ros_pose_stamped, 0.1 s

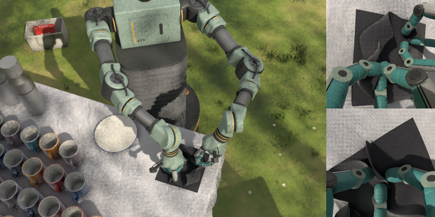R 666 10 15, 17 4 -98, -99 0 -17, 16, tips 0 -18 142, 14 8 141, -12 7 140. L 658 112 66, 19 -52 -84, 12 -83 54, 0, tips 0 5 147, 5 -3 143, -10 -6 146. Camera 1193 -54 1278, -56 4 -83, 15 99 -5
right_pose: {position: {x: 0.6660, y: 0.0099, z: 0.0149}, orientation: {x: -0.705, y: 0.704, z: -0.043, w: 0.075}}
right_gripper: {position: 0.0159}
right_thumb: {thumb_x: 0.0000, thumb_y: -0.0181, thumb_z: 0.1420}
right_index: {index_x: 0.0140, index_y: 0.0079, index_z: 0.1409}
right_middle: {middle_x: -0.0119, middle_y: 0.0069, middle_z: 0.1403}
left_pose: {position: {x: 0.6579, y: 0.1123, z: 0.0660}, orientation: {x: 0.955, y: 0.086, z: 0.072, w: 0.276}}
left_gripper: {position: 0.0000}
left_thumb: {thumb_x: 0.0000, thumb_y: 0.0046, thumb_z: 0.1465}
left_index: {index_x: 0.0049, index_y: -0.0025, index_z: 0.1427}
left_middle: {middle_x: -0.0103, middle_y: -0.0060, middle_z: 0.1456}

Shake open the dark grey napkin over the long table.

right_pose: {position: {x: 0.6658, y: 0.0097, z: 0.0154}, orientation: {x: -0.704, y: 0.705, z: -0.043, w: 0.076}}
right_gripper: {position: 0.0329}
right_thumb: {thumb_x: 0.0000, thumb_y: -0.0311, thumb_z: 0.1470}
right_index: {index_x: 0.0270, index_y: 0.0149, index_z: 0.1469}
right_middle: {middle_x: -0.0269, middle_y: 0.0159, middle_z: 0.1473}
left_pose: {position: {x: 0.6578, y: 0.1124, z: 0.0662}, orientation: {x: 0.955, y: 0.085, z: 0.073, w: 0.276}}
left_gripper: {position: 0.0318}
left_thumb: {thumb_x: 0.0000, thumb_y: -0.0229, thumb_z: 0.1260}
left_index: {index_x: -0.0201, index_y: 0.0113, index_z: 0.1207}
left_middle: {middle_x: 0.0226, middle_y: 0.0133, middle_z: 0.1175}
